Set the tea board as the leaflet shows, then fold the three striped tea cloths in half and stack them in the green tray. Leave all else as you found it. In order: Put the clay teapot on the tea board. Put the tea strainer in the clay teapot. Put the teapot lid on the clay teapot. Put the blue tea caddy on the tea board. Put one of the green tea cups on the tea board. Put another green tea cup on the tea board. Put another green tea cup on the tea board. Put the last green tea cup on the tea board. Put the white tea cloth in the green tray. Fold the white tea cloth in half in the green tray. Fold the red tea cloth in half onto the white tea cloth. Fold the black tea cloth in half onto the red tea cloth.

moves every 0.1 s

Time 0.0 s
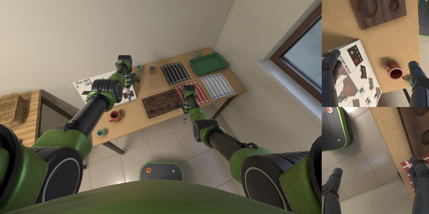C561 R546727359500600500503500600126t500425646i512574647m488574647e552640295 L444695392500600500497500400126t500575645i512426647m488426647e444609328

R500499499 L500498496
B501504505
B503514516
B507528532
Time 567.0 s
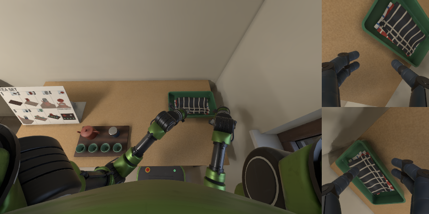C561 R583682332510594531451532419062t500460645i512539647m488539647e548654219 L528681330517593532583469547062t500540646i512461647m488461647e445658247

R496489480493502501500t500497500i500504500m500504500 L491487477497502501500t500503500i500496500m500496500
R496490482494502500500t500489500i500511500m500511500 L492488480t500510500i500489500m500489500
R497491484494501500500t500496500i500503500m500504500 L493490482498502501500t500504500i500496500m500496500
R498493487495501500500t500489500i500510500m500511500 L494492485t500511500i500489500m500489500
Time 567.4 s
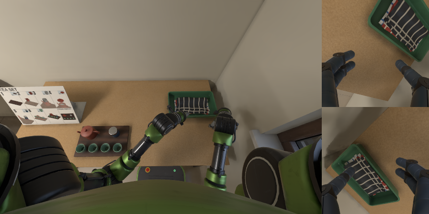C561 R582679327511596524450526418079t500451646i512547647m488547647e548654218 L526677324517594529584471546080t500549646i512452647m488452647e442658244

R498494489496501501500t500496500i500504500m500504500 L495493487498501500500t500504500i500496500m500496500
R498496492t500491500i500510500m500510500 L496495490t500509500i500491500m500491500
R498497494498501500500 L497496493m500494499
R499498496 L498497495
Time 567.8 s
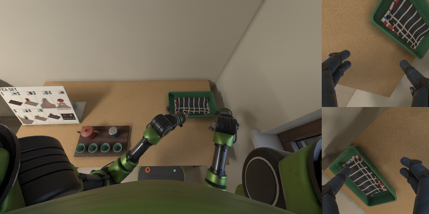C561 R582678324510597521449524417097t500442646i512557647m488557647e548654217 L524676321517595528584471546098t500558646i512443647m488444647e440658243

R500498497499500500500
Rt500499500 Lm500499500
R500499499
hold
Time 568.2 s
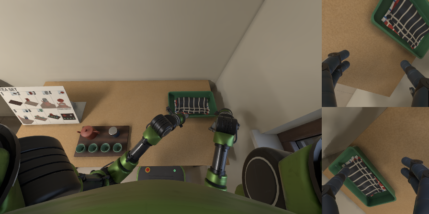C561 R582678324510597521449523417100t500441646i512558647m488558647e548654218 L524675320517595528584471546100t500559646i512442647m488442647e440658242

hold
hold
hold
hold
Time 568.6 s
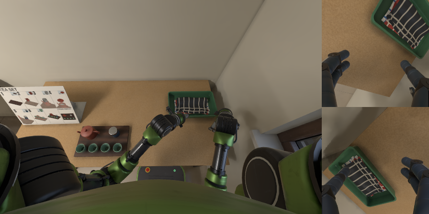C561 R582678324510597521449523417100t500441646i512558647m488558647e548654218 L524675320517595528584471546100t500559646i512442647m488442647e440658242

hold
hold
hold
hold
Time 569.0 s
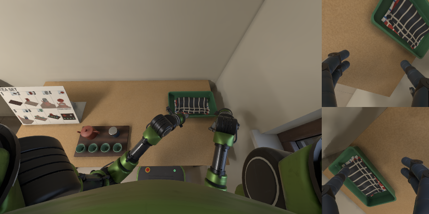C561 R582678324510597521449523417100t500441646i512558647m488558647e548654218 L524675320517595528584471546100t500559646i512442647m488442647e440658242

done
